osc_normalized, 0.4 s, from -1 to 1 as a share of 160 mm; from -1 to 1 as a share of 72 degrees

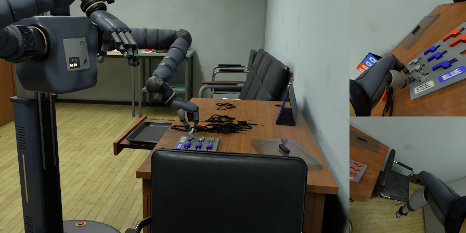R 471 -236 1116, 0 0 -100, 100 0 0, 96, tips 15 -12 123, 21 106 124, 4 106 125, -13 107 122, -28 104 102. L 493 212 810, 19 15 -97, -92 -33 -23, 0, tips 14 -38 124, 16 -55 126, 7 -45 63, -10 -43 56, -22 -42 51. Base. Camera 1122 -1148 1234, -45 86 -24, 89 46 1

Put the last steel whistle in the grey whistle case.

[0.000, 0.000, 0.000, 0.000, 0.000, 0.000, -1.00, 0.000, 0.000, 0.000, 0.000, 0.000, 0.000, 0.000, 0.000, 0.000, 0.000, 0.000, 0.000, 0.000, 0.000, 0.000, 0.008, -0.014, -0.043, 0.000, 0.000, 0.000, 1.00, 0.000, 0.000, 0.000, 0.000, 0.000, 0.000, 0.000, 0.000, 0.000, 0.000, 0.000, 0.000, 0.000, 0.000, 0.000, 0.000, 0.000, 0.000]
